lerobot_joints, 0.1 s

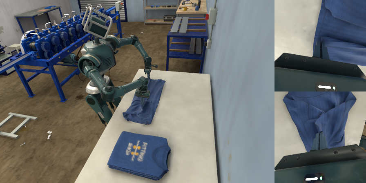R joints 71 44 -85 101 -101 87 -33, 434 -190 901, -9 -1 -100, -100 1 9, 2. L joints 69 66 -100 110 -110 66 48, 376 309 830, 1 -1 -100, -2 -100 1, 3. Torso joints 445. Base. Camera 751 -1270 1817, -25 77 -58, 96 26 -7
{"right_j1.pos": 70.9, "right_j2.pos": 43.8, "right_j3.pos": -85.3, "right_j4.pos": 100.8, "right_j5.pos": -101.1, "right_j6.pos": 87.3, "right_j7.pos": -32.7, "right_grip.pos": 2, "left_j1.pos": 68.5, "left_j2.pos": 66.1, "left_j3.pos": -99.5, "left_j4.pos": 110.4, "left_j5.pos": -109.7, "left_j6.pos": 65.7, "left_j7.pos": 48.1, "left_grip.pos": 3, "t1.pos": 445.1, "forward.pos": 0.0, "left.pos": 0.0, "turn_left.pos": 0.0}

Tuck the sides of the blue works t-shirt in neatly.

{"right_j1.pos": 69.7, "right_j2.pos": 47.6, "right_j3.pos": -86.0, "right_j4.pos": 111.1, "right_j5.pos": -106.6, "right_j6.pos": 85.2, "right_j7.pos": -25.8, "right_grip.pos": 0, "left_j1.pos": 68.5, "left_j2.pos": 66.1, "left_j3.pos": -99.5, "left_j4.pos": 110.4, "left_j5.pos": -109.7, "left_j6.pos": 65.7, "left_j7.pos": 48.1, "left_grip.pos": 0, "t1.pos": 445.1, "forward.pos": 0.0, "left.pos": 0.0, "turn_left.pos": 0.0}
